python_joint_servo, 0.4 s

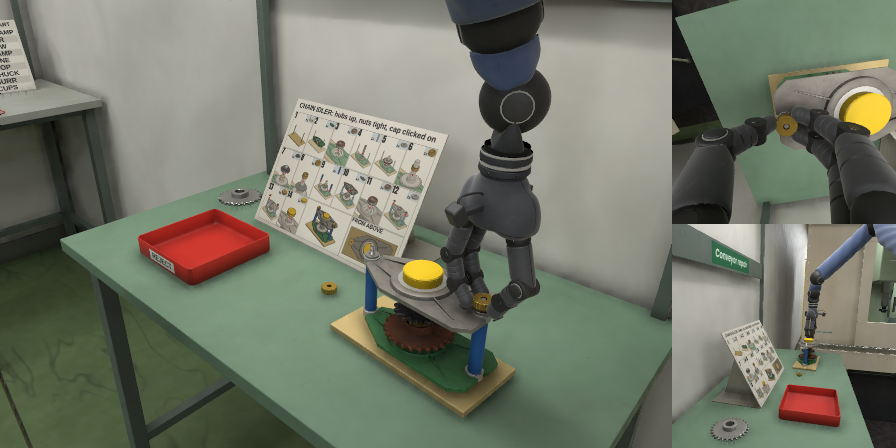R joints 30 132 -80 114 -39 18 48, 153 -871 154, 0 1 -100, 81 59 1, 17, tips 0 -20 176, 15 19 177, -15 21 177. Torso joints 704. Base. Camera -477 -731 562, 90 8 -44, 9 -100 0
arm.servo_j([0.521, 2.304, -1.396, 1.992, -0.684, 0.313, 0.841])
arm.gripper.move(0.017)
arm.move_thumb(0.000, -0.020, 0.176)
arm.move_index(0.015, 0.019, 0.177)
arm.move_middle(-0.015, 0.021, 0.177)
torso.move(0.704)
base.move(0.000, 0.000, 0.000)

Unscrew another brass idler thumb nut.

arm.servo_j([0.393, 2.319, -1.382, 1.992, -0.559, 0.338, 0.068])
arm.gripper.move(0.002)
arm.move_thumb(0.000, -0.002, 0.168)
arm.move_index(0.015, 0.008, 0.173)
arm.move_middle(-0.015, 0.006, 0.172)
